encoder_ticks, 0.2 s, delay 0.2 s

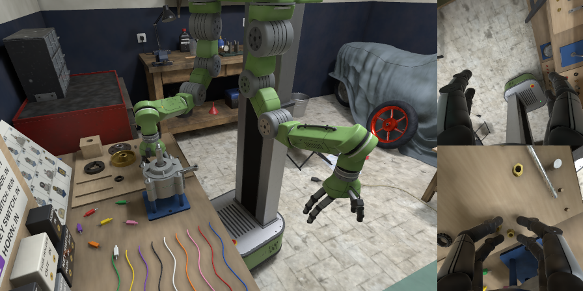R joints -30 -2 47 57 134 128 24, 463 27 36, 0 0 -100, -77 63 0, 22, tips 19 -19 147, 18 19 146, -18 19 147, -18 -19 146. L joints 85 -17 53 76 58 -145 121, 114 573 70, 0 0 -100, 85 -53 0, 126, tips 18 74 147, 18 -74 147, -18 -74 147, -18 74 147. Torso joints 715. Base. Camera 693 832 645, -47 -71 -52, -83 55 -1
1702,2022,2588,2693,3576,3504,2321,22,19,-19,147,18,19,146,-18,19,147,-18,-19,146,3016,1851,2652,2908,2703,404,3421,126,18,74,147,18,-74,147,-18,-74,147,-18,74,147,715,0,0,2048

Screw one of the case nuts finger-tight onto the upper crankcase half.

1701,2029,2565,2694,3593,3476,2342,22,19,-19,147,18,19,146,-18,19,147,-18,-19,146,3016,1850,2652,2909,2703,404,3421,126,18,74,147,18,-74,147,-18,-74,147,-18,74,147,714,0,0,2048
